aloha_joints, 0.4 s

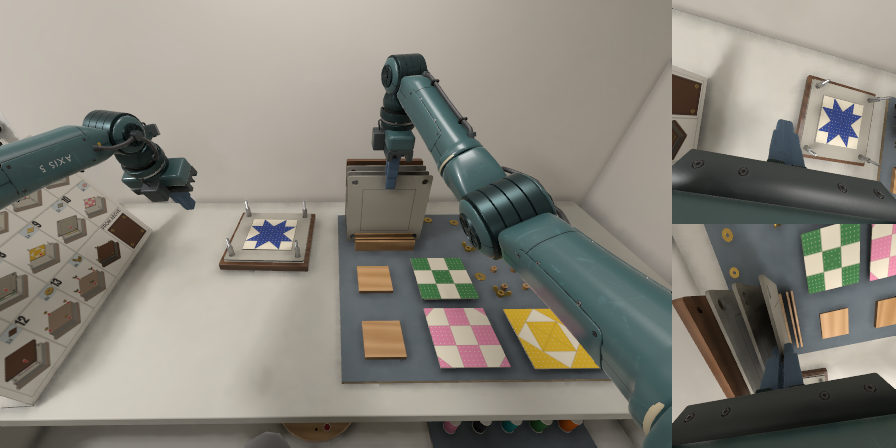R joints 78 10 -24 39 28 -113 109, 636 -242 178, 0 0 -100, -98 19 0, 4. L joints 92 25 -95 51 -87 62 14, 699 189 139, 39 -17 -90, -23 -97 9, 0. Torso joints 334. Base. Head -12 38. Camera 114 -17 495, 77 -16 -61, -20 -98 0
[1.606, 0.429, -1.663, 0.892, -1.516, 1.089, 0.252, 0.00, 1.363, 0.167, -0.427, 0.683, 0.495, -1.974, 1.899, 0.03, 0.334, 0.000, 0.000, 0.000, -0.201, 0.660]

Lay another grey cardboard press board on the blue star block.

[1.606, 0.430, -1.663, 0.892, -1.516, 1.089, 0.252, 0.00, 1.428, 0.159, -0.424, 0.644, 0.491, -2.004, 1.888, 0.00, 0.334, 0.000, 0.000, 0.000, -0.200, 0.659]
